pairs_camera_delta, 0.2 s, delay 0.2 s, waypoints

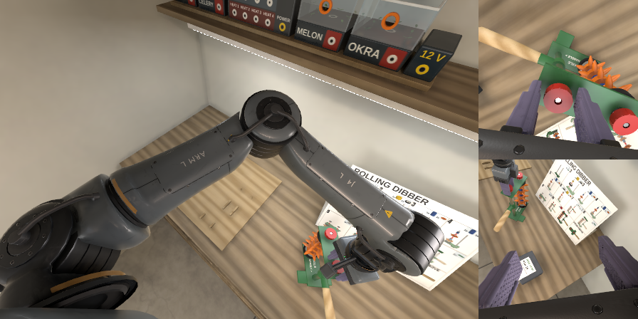R 535 342 100, -9 -15 98, 85 -52 0, 94. L 272 295 547, 0 61 79, -16 -78 60, 42. Base. Camera 841, 0 -61 -79

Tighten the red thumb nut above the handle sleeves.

R: position x=+1 y=+0 z=+0 rotation rx=-0.1 ry=+0.0 rz=-0.3 | L: position x=+1 y=-1 z=+0 rotation rx=-0.2 ry=+0.2 rz=+0.2 grip=-24 | base forward=+0 left=+0 turn_left=+0.0
